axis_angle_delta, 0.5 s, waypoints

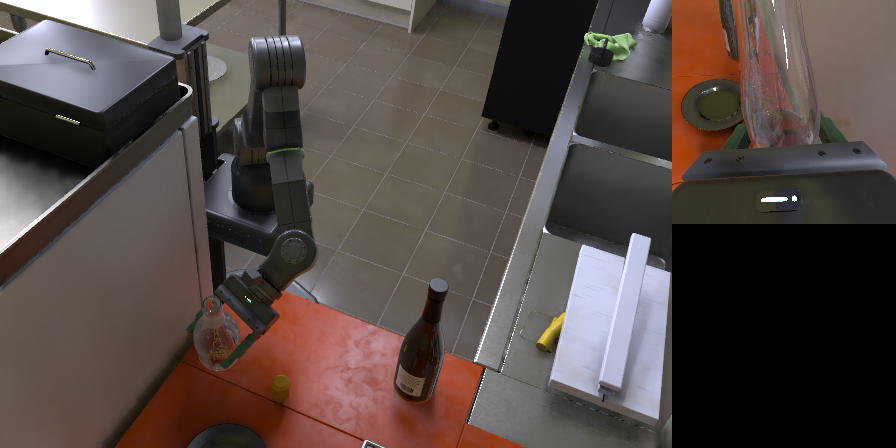R 294 -602 137, -38 -75 -55, -92 25 30, 79. Camera 733 -1199 1106, -26 69 -68, 91 40 7

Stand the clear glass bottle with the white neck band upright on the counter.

position: 0.0 -1.2 -0.3; rotation: -0.81 -0.57 0.17 19.8; gripper: 6.9
